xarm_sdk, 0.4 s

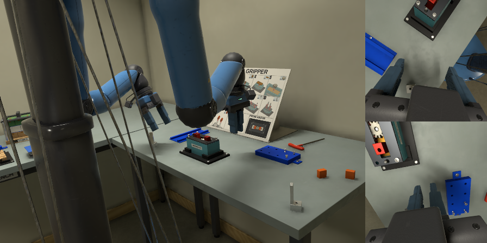R 443 -103 906, 0 0 -100, 98 -17 0, 16. L 360 195 909, 11 -43 -90, -97 -24 0, 80. Base. Camera -410 -699 1238, 68 68 -27, 68 -72 -10
right.set_servo_cartesian([443.1, -102.9, 906.1, 179.9, -0.3, 80.1])
right.set_gripper_position(149)
left.set_servo_cartesian([360.3, 195.2, 909.0, 179.9, -26.1, -75.8])
left.set_gripper_position(727)
base.move(0.0, 0.0, 0.0)

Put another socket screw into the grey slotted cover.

right.set_servo_cartesian([483.8, -169.6, 891.9, 179.8, 0.2, 80.1])
right.set_gripper_position(185)
left.set_servo_cartesian([360.3, 195.2, 908.9, 179.9, -26.1, -75.8])
